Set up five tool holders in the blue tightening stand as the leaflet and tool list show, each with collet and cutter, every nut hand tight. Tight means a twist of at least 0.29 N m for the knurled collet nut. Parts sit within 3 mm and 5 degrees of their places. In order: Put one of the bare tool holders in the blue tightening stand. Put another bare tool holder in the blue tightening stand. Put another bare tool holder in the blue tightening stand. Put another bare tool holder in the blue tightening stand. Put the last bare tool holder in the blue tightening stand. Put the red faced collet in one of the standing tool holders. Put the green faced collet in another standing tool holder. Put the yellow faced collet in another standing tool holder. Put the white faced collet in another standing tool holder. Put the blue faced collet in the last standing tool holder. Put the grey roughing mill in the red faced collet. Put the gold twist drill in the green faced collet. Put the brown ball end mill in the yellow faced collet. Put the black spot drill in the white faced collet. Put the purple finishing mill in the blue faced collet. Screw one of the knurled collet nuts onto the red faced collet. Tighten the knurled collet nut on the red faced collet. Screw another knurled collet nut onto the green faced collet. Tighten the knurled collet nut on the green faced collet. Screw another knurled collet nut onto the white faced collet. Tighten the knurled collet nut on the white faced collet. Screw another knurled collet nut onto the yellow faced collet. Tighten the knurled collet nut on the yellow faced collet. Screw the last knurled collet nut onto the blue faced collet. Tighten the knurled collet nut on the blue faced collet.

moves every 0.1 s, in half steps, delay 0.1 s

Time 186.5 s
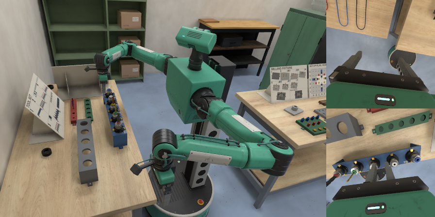C534 R416684566500600500474500597025e449639652 L508666372500600499467501594110e599625379

R402530547500508502500
R404530547500510502500
R404530547502508502500
R402532547502508502500
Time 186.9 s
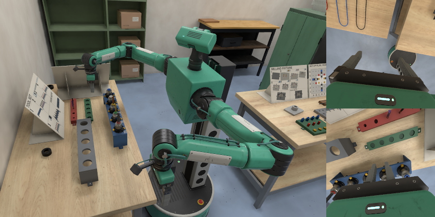C534 R395690576500600500480500598025e449642652 L508666372500600499467501594110e600625379

R402532545500508502500
R400530547500508502500
R402530547500508502500e476504463
R402532547500510502500
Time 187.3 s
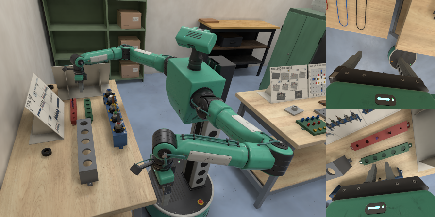C534 R373697586500600500486500599025e445644647 L508666372500600499467501594110e600625379

R412542542500508502500
R426562534500508502500
R449568525502506502500
R475560513502506502500
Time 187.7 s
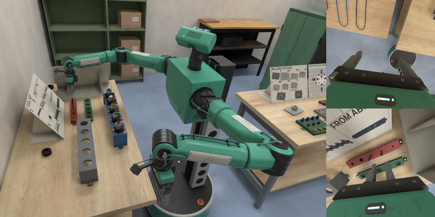C534 R356708594500600499492501600025e440647637 L507666372500600499467501594110e600625379

R494540504
R500524502
R502512500
R502506500
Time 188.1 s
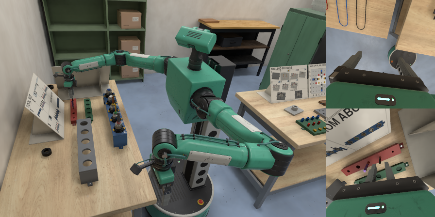C534 R354716595500600500494500600025e438651634 L508666372500600499467501594110e600626379

R502502500
hold
hold
R502498502
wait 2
R502512500
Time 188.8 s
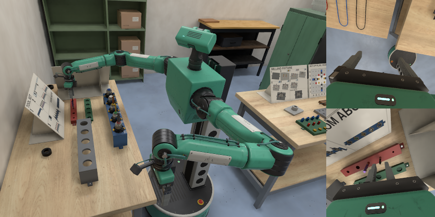C534 R354716595500600500494500600025e438652634 L508666372500600499467501594110e600626379

R502526500
R502540500
R500544500
R502536502
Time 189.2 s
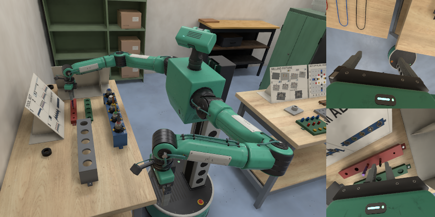C534 R353721595500600500494500600025e438654633 L508666372500600499467501594110e600625379

R502522502498500500500
hold
R502502500
hold
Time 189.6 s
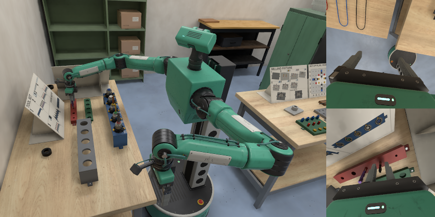C534 R354727595500600500494500600025e438657632 L508666372500600499467501594110e600626379

R502498500500500500475
hold
hold
R502498502
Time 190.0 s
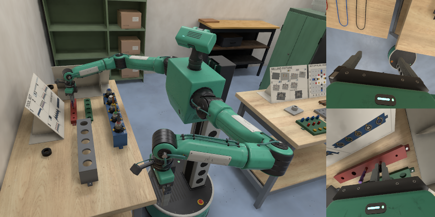C534 R353727595500600500494500600007e438657632 L508666372500600499467501594110e600626379

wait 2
R502482502
R502462502
R506432500500498500500
R514412499500496500500
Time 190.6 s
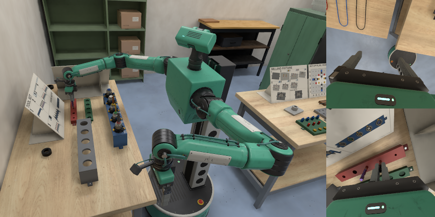C534 R353724595500600500494500600007e438655632 L507666372500600499467501594110e600626379

R536404496500492500500
R561414491500492500500
R583436488500492500500
R595452485500490498500
